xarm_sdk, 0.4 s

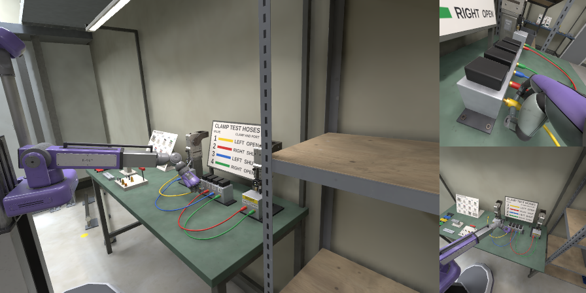R 770 -139 33, 34 12 -93, 21 -98 -5, 0, tips 17 36 103, 19 59 104, 7 33 70, -8 28 63, -17 31 56. Base. Camera 403 -1308 586, 39 89 -24, 91 -41 -6
arm.set_servo_cartesian([769.7, -139.0, 32.8, -176.8, -20.8, 10.8])
arm.set_gripper_position(0)
arm.move_thumb(16.8, 35.5, 103.2)
arm.move_index(18.8, 59.4, 103.7)
arm.move_middle(7.2, 32.6, 69.7)
arm.move_ring(-7.7, 28.4, 63.0)
arm.move_little(-17.1, 30.8, 55.8)
base.move(0.0, 0.0, 0.0)

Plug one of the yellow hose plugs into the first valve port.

arm.set_servo_cartesian([779.9, -133.5, 33.2, -176.8, -22.3, 4.0])
arm.move_thumb(20.6, 55.9, 89.8)
arm.move_index(23.6, 38.7, 87.2)
arm.move_middle(7.2, 32.7, 69.8)
arm.move_ring(-8.0, 28.4, 62.3)
arm.move_little(-16.3, 30.9, 55.9)
base.move(0.0, 0.2, 0.0)
